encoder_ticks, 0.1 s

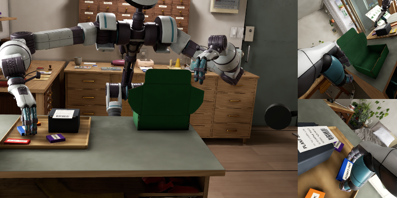R joints 97 70 -75 74 95 -48 -18, 807 -602 898, 0 0 -100, 96 29 0, 80, tips 21 9 153, 30 109 155, 6 110 154. L joints 63 54 -23 125 68 -64 7, 675 185 1065, 26 -23 -94, -70 62 -34, 30, tips 21 -33 153, 30 -83 155, 6 -84 154. Torso joints 436. Base. Camera 2173 -510 1361, -93 27 -24, 27 96 6
3147,2840,1192,2888,3133,1506,1843,80,21,9,153,30,109,155,6,110,154,2767,2664,1789,3469,2819,1323,2128,30,21,-33,153,30,-83,155,6,-84,154,436,0,0,2048

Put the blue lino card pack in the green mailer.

3192,2848,1172,2900,3135,1482,1856,65,22,24,153,30,99,155,6,104,154,2770,2664,1790,3469,2820,1321,2129,30,21,-33,153,30,-83,155,6,-84,154,434,0,0,2048
